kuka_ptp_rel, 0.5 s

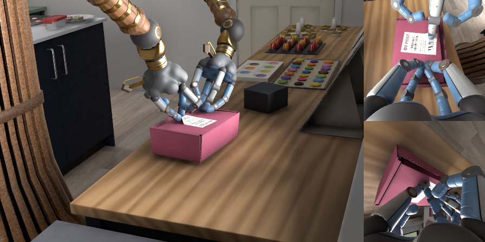R joints 30 97 -128 113 73 -29 16, 601 -13 909, 12 39 -92, 26 88 40, 0, tips 0 -6 182, 34 0 132, 0 10 180, -34 0 133. L joints 47 81 -119 92 132 -42 50, 642 97 902, -11 -69 -71, -78 -38 50, 8, tips 0 14 179, 14 0 179, 0 -13 179, -14 -1 179. Torso joints 421. Base. Camera 1202 -1338 1411, -38 86 -34, 92 39 -5

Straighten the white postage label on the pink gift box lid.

R: PTP_REL {A1 4.75, A2 -3.03, A3 0.58, A4 1.08, A5 -5.69, A6 4.16, A7 -0.05}
R: GRIP(0.6)
L: PTP_REL {A1 0.03, A2 0.05, A3 0.06, A4 0.07, A5 -0.03, A6 -0.03, A7 0.09}
L: GRIP(15.6)
